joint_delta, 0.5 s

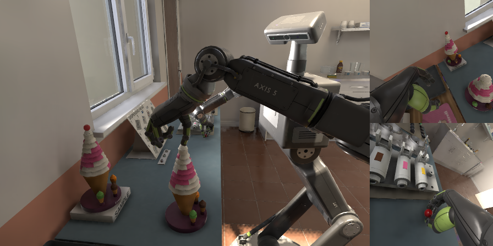R joints 43 73 -71 84 58 -92 147, 323 -572 21, 1 1 -100, -65 -76 -2, 16, tips 15 31 124, 24 64 125, 6 59 124, -10 41 58, -21 41 52. L joints 130 74 -105 100 99 -73 26, 474 352 416, -2 -18 -98, -100 8 0, 44, tips 15 -17 124, 24 -76 126, 6 -76 125, -10 -40 66, -21 -39 60. Torso joints 453. Base. Camera 423 848 648, 3 -94 -35, -100 -2 -4

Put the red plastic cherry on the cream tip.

R589425479491465435460485t501508498i499495499m500496499r499501498l500500499 L500500500500500500500501t500500500i500500500m500499500r500500500l500500500 B500500500
